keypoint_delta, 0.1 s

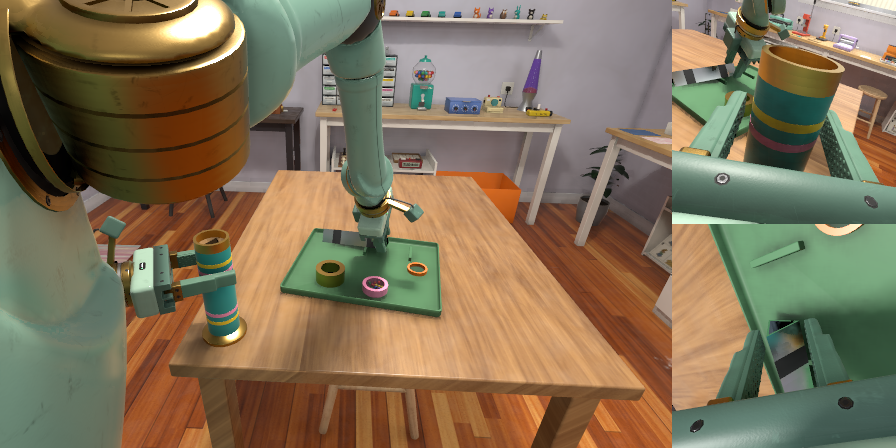R 113 401 723, 25 86 44, -26 50 -83, 36. L -164 315 477, 92 0 40, 40 0 -92, 63. Camera 1192, 1 45 89, 100 -2 0

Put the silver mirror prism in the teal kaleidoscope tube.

R500502500 L501500499497501505501501496
